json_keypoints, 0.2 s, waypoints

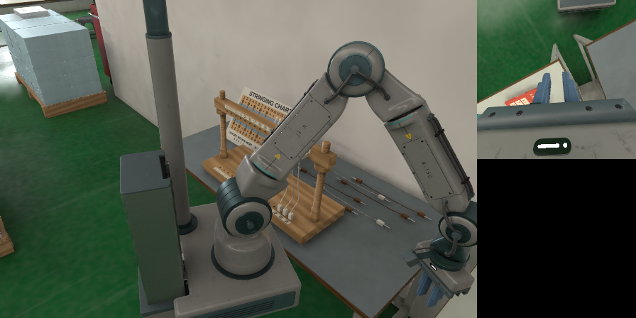R 419 -242 294, -1 0 -100, 0 100 0, 19. Base. Camera -116 -589 977, 23 80 -55, 96 -27 0
{"arm": {"points": [420.1, -242.5, 413.7, 419.3, -261.9, 293.7, 419.2, -222.9, 293.7]}, "base": [0.0, 0.0, 0.000]}

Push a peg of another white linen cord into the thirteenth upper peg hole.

{"arm": {"points": [419.9, -242.5, 413.8, 419.1, -261.8, 293.8, 419.1, -222.8, 293.8]}, "base": [12.6, 0.7, 0.123]}
